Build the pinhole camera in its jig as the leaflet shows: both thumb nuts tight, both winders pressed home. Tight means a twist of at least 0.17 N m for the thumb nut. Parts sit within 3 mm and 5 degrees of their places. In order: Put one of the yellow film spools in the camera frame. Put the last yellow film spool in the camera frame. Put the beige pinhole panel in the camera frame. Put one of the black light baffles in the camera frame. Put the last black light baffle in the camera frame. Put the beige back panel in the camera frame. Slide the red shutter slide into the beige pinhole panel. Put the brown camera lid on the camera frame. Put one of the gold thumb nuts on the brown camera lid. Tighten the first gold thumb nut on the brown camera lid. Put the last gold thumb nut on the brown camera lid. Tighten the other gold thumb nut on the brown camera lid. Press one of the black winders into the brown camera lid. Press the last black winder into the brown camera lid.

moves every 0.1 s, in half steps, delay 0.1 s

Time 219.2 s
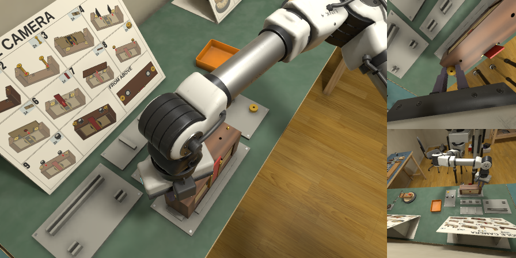C558 R494635298500600500594500535019e564577355

R500498500500526500500
R500498500500518500500
R500498500500510500500
hold
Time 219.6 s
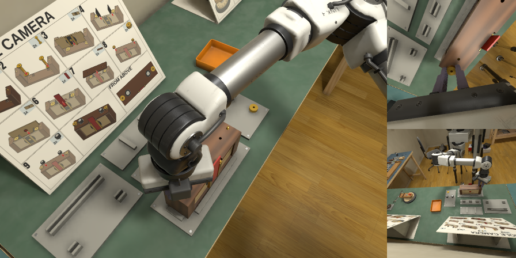C558 R494635298500600500598500519019e564576355

hold
hold
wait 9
R500498500500508500490
R500498500500516500500
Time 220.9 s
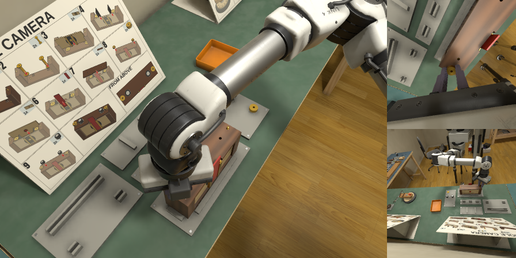C558 R494635298500600500598500518019e564576355

R500498500500524500500
R500498500500530500500e498508502
R500498500500534500500e497524506
R500500500500536500500
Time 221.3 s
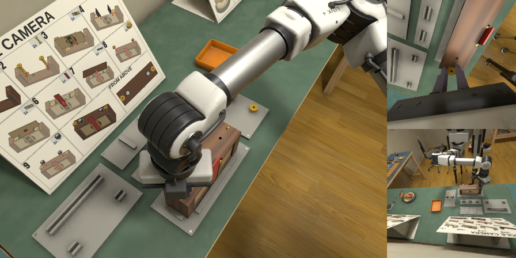C558 R494635298500600500600500501019e564576355

R502500500500536500500
R502498500500536500500
R502498500500534500500
R500498500500534498500
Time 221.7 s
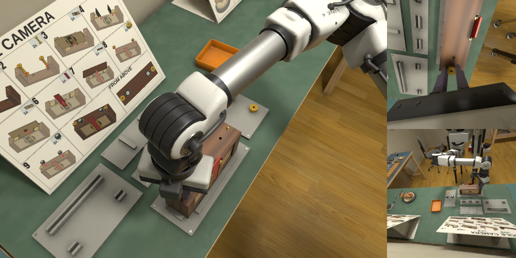C558 R494635298500600500597500476019e564576355

R500500500500528498500
R500500500500522500500
R502498500
hold
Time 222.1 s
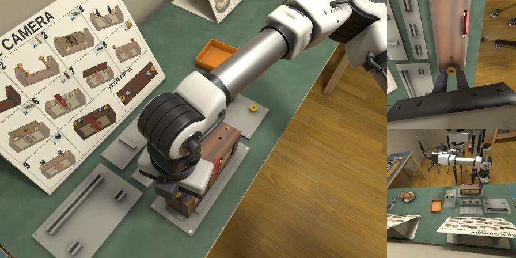C558 R494636298500600500591500459019e565574354

hold
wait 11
R500500500500508500500
R500500500500516500500e498502500
R500498500500526498500
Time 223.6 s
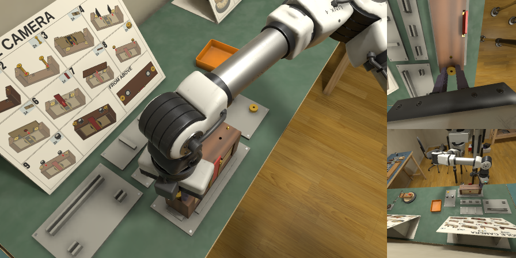C558 R494635298499600500590500456019e565574354

R500498500500530498500
R502498500500528500500
R502498500500522500500
hold
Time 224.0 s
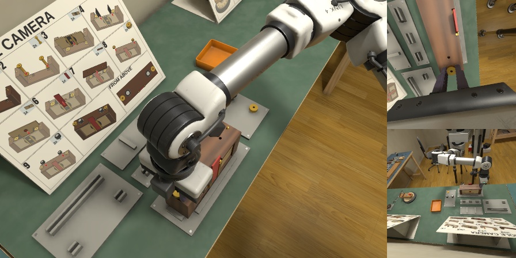C558 R494635298500600500582500442019e565573354

R500500500
hold
R500500500500502500500
hold
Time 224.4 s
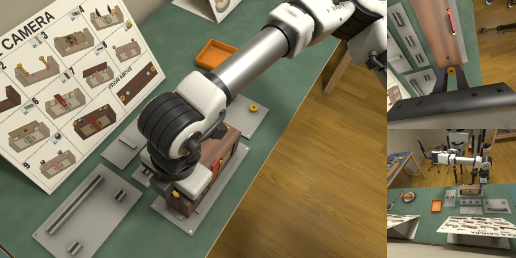C558 R494636298500600500578500438019e565573354

R500498500500502500514
R500498500500502500512
hold
hold
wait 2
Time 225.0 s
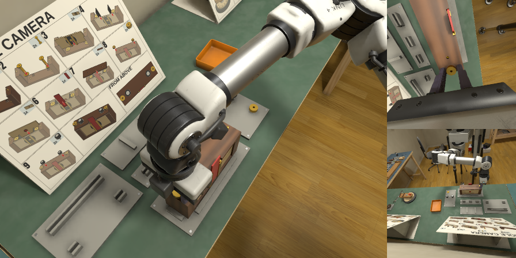C558 R494635298500600500578500438031e565573354

hold
R502498500500496500500
R502494500500494500500
R500490500500488500504
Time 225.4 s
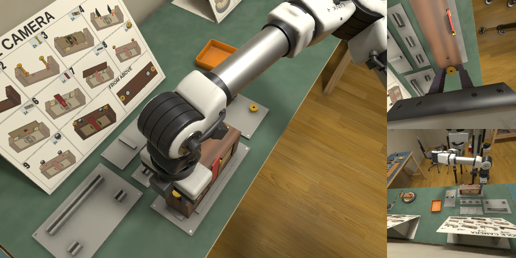C558 R494635298500600500579500439031e565572354

R498486500500484500500
R498482500500482500500
R500482500500482500500
R500482500500480500500
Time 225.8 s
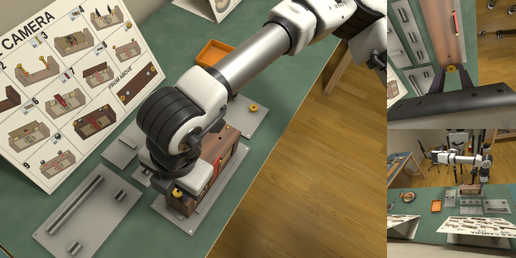C558 R494632298500600500584500446035e565572354

R500482500500480500500
R500484500500482500500
R500486500500484500500
R500490500500488500503
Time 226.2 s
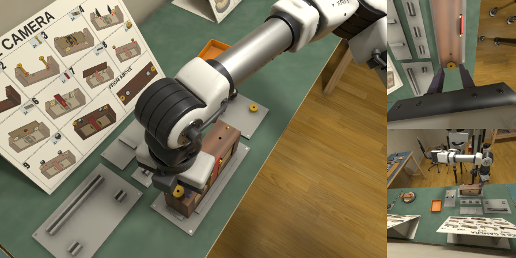C558 R494629298500600500591500459035e565572354

R500492500500492500500
hold
hold
R500500500500500500496
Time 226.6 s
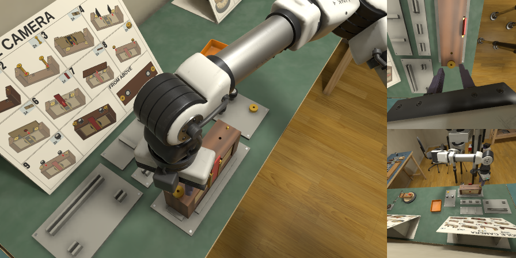C558 R494627298500600500593500464038e565572354

hold
hold
R500500500500500500505
hold
hold
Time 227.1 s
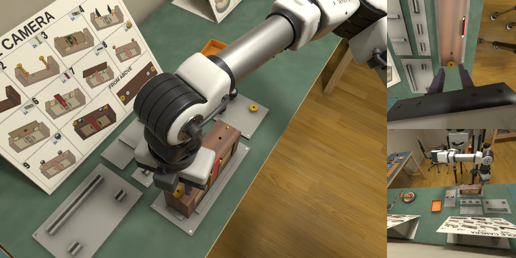C558 R494627298500600500593500464033e565572354

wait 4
R500502500
hold
hold
hold
R503500504500496500500
R505500505500492500500
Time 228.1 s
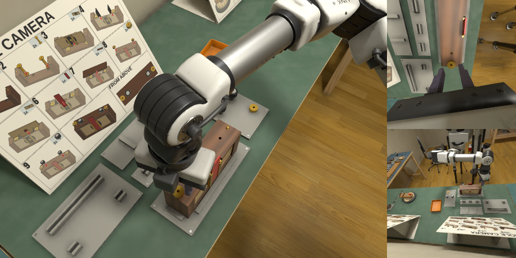C558 R494627298500600500594500465033e566572354

R508500511500488500500
R512498515500484500500
R515498520500478500500
R520500526500472500504
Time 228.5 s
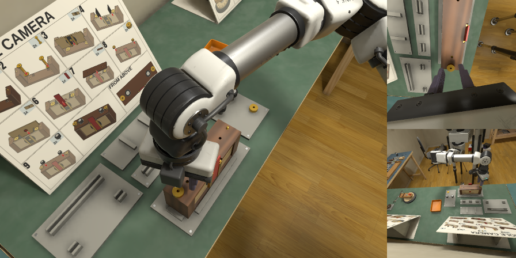C558 R496627301500600500597500474033e567573355

R522500529500466500500e527522521
R522500531500462500500
R525502533500462500500
R525502535500462500497
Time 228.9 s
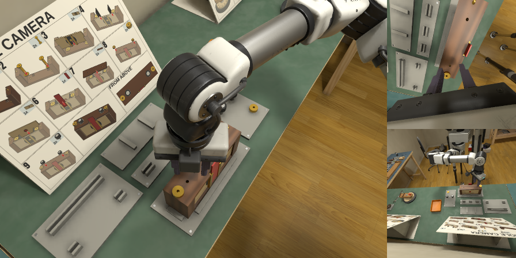C558 R501627308500600499600500502037e575577360

R525500535500462500500
R523500535500462500500
R525500535500462500500
R525500535502462498500
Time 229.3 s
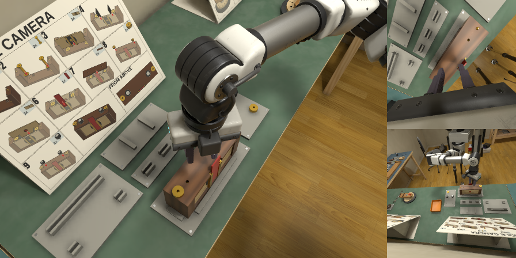C558 R505627314500600499597501526034e580580363

R525500535502462498500
R523500535500462500500
R523500535500462500500
R523500535500462500504e536510509
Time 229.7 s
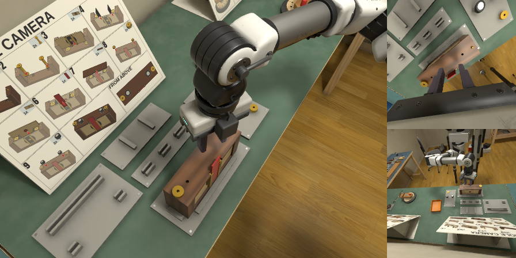C558 R511627322500600499586500552034e587584366

R525500533500462500500
R525500533500462500500e541492505
R524500531500462500500e542482500
R524500531500462500504
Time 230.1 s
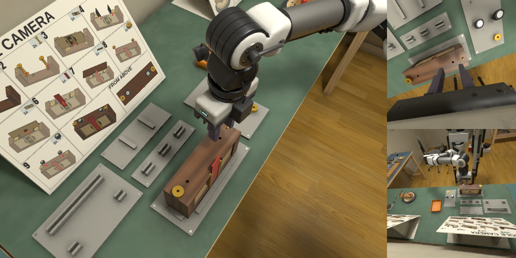C558 R516627330500600500566500575038e597584367

R525500533500462500497
R525500535500462500500
R527500535500462500500e538498501
R527500535500462500500e542482496
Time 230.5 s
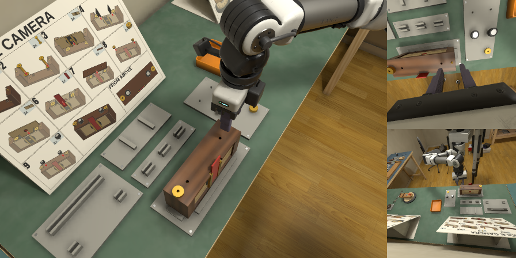C558 R521627336500600499546500589038e602586368

R525500535502462500500
R525502535500462500500
R525502535500462500500e536502497
R525498535500462500500e539484491
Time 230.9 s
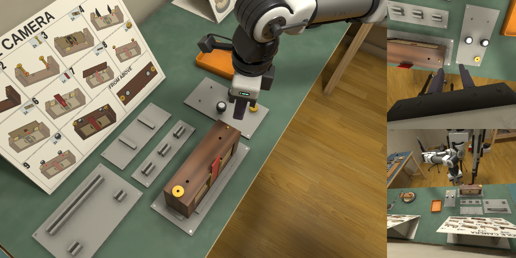C558 R526627343500600499520500598035e610585368

R525496535500462500504
R523498535500462500500
R523500535500462500500e532498496
R525500533500462500500e533482491
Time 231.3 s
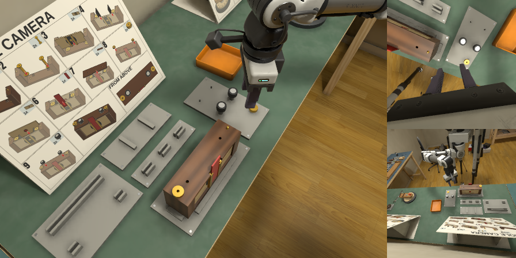C558 R531627351500600500489500599039e619585367

R525500533502462500500
R523502533500462500500
R520504532500466500500
R520504528500468500503
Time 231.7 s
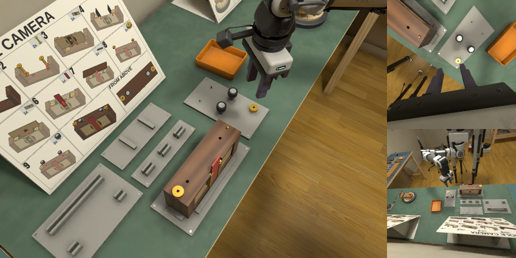C558 R536627357500600500466500594039e624584366

R517508522500470500500e519496493
R515516520500472500500e519484489
R512526517502472500495
R508536511500472500500
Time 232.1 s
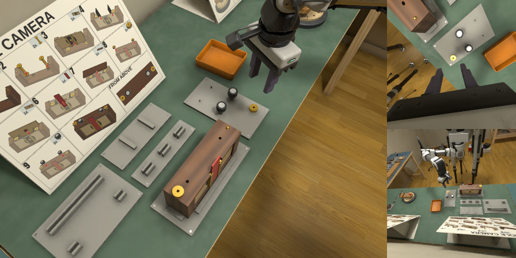C558 R539630362500600500444500583042e629585365

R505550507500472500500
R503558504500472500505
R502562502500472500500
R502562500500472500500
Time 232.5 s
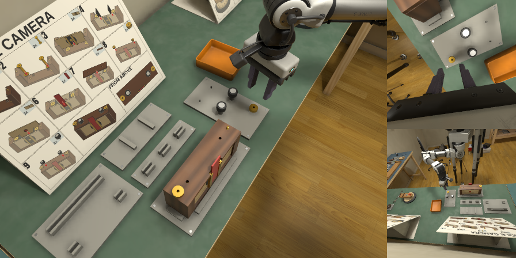C558 R540642363500600500428500570037e630592366

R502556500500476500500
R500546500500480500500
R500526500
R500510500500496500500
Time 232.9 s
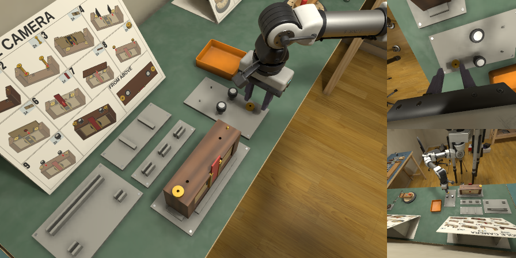C558 R540651363500600500420500559037e630597366

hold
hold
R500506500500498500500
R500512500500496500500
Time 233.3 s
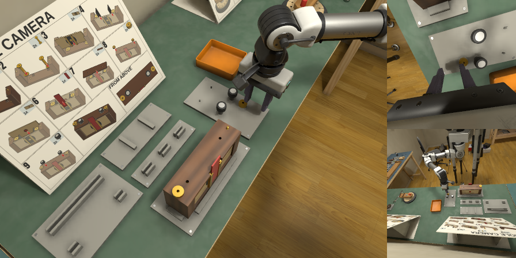C558 R540651363500600500419500559037e631598366

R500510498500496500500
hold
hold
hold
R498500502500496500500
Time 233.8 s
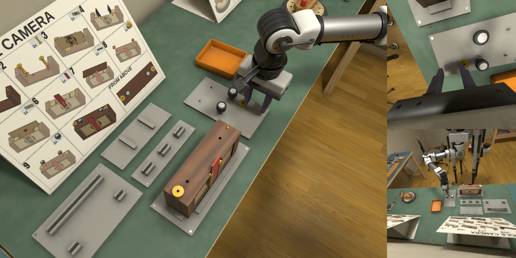C558 R540653363500600500418500557037e631599366

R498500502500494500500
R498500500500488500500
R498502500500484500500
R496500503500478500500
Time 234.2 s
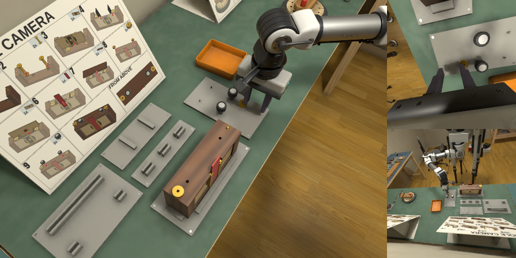C558 R540653363500600500414500552037e630599366

R494500503500472500500
R492500503500466500500
R492500503500464500500
R495500505500464500500
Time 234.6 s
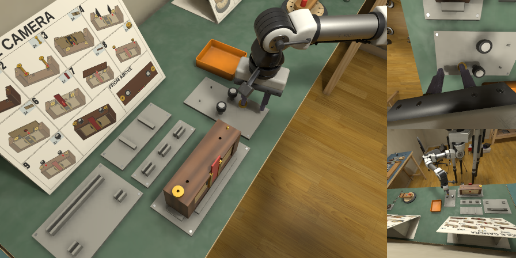C558 R538653364500600500404500530037e629599367

R495500505500462500500
R494500503500462500500
R494498503500462500500
R494498503500462500500
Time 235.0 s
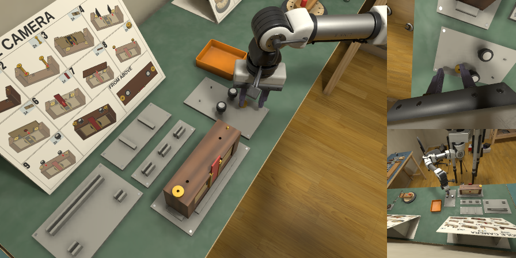C558 R537653365500600500400500506037e628600367

R494500503500462500500
R492500503500462500500
R494500503500464500503
R494500503500464500500
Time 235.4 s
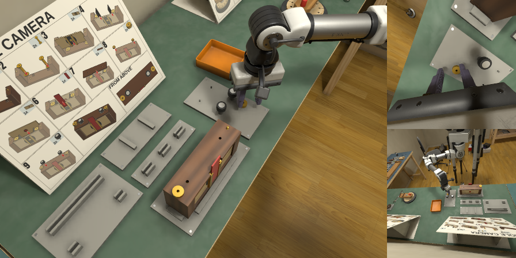C558 R536653365500600500403500476037e626600368

R494500503500462500500
R494498503500462500500
R494498503500462500496
R495498505500462502500
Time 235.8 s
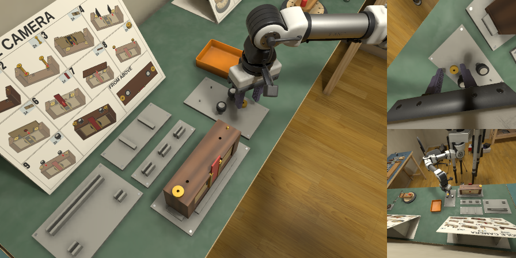C558 R535653366500600500412500453040e625601368

R493498505500464502500
R495498505500466500505
R494500503500470500500
R496500503500476500500
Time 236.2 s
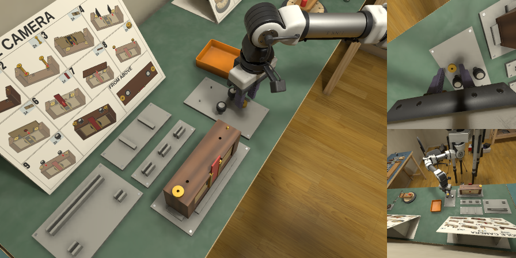C558 R534652366500600500427500432035e624601368

R496500501500480500500
R496500501500484500500
R498502500500488500500
R500504500500490500500
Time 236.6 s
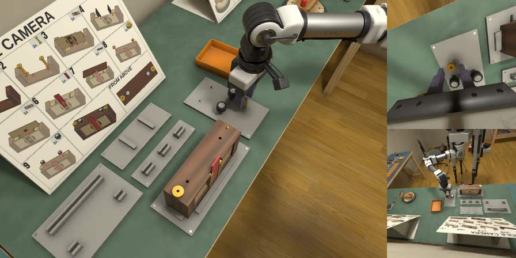C558 R533653367500600500437500422035e623602368

R500506500500488500500
R500506502500490500500
R500504502500494500500
R500502500500496500500
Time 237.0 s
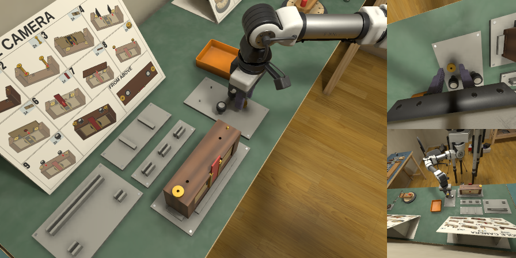C558 R533654367500600500442500418035e623602368

hold
hold
hold
R500508500500500500503
R500514500500500500496
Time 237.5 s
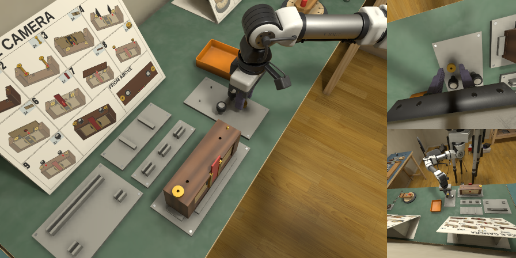C558 R533654367500600500443500418035e623603368

R500516500
R500512498
R500508498
hold
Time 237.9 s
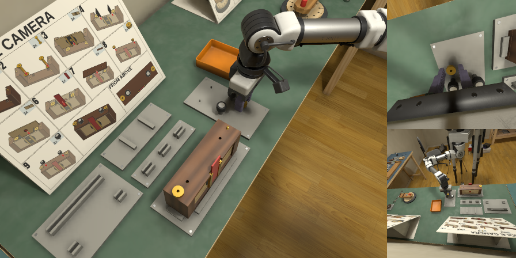C558 R533657367500600500443500418031e623604369

hold
R500498500500500500493
hold
R500500500500500500493
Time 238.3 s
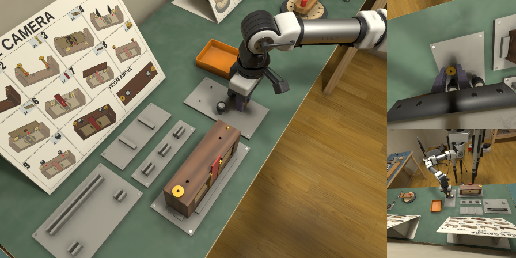C558 R533657367500600500443500418024e623604368

hold
R500500500500500500493
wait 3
R500492500
R500484500500498500500
R500470500500494500500
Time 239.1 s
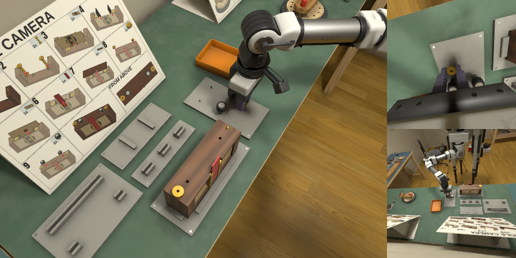C558 R533656367500600500443500418021e623603368

R498458500500490500500
R498442500500486500500
R500432500500486500500
R500430498500484500500
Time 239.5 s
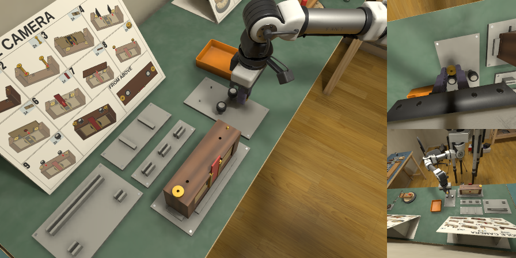C558 R533646367500600500450500413021e623597368

R499434494500482500500
R492442483500480500500
R486452472500478500500e481462496
R480468458500476500500e479454495
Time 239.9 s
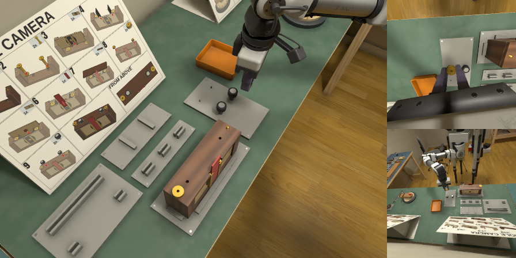C558 R532633364499600500462500407021e620591368

R477482449500476500500
R475492437500476500500
R473500431500474500500
R470502429500472500500
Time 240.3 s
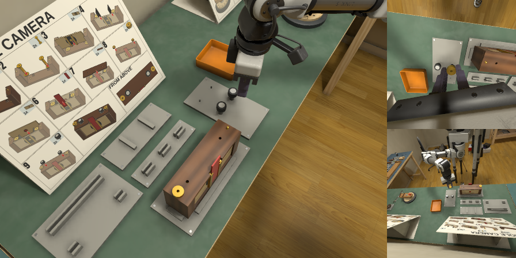C558 R528629355499600500476500403021e616586367

R469500432500474500500
R472500441500478500500
R478500455500482500500
R486504468498486500500
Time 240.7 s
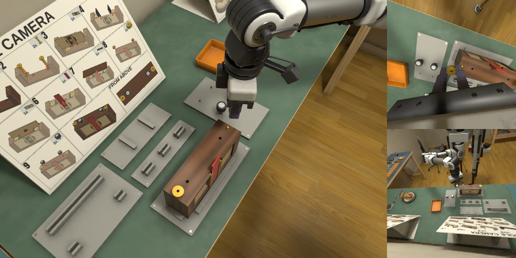C558 R522630341500600500495500400021e607586368

R491508475498488500500
R494512487
R497514496500496500500
hold
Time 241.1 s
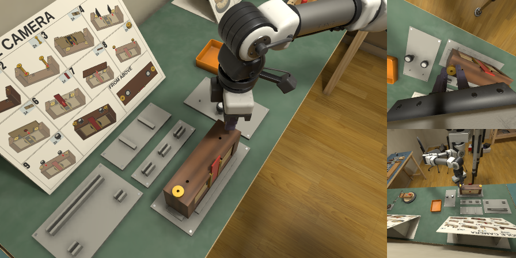C558 R519631335500600500503500400021e603587368

R500504500
hold
hold
R500502500
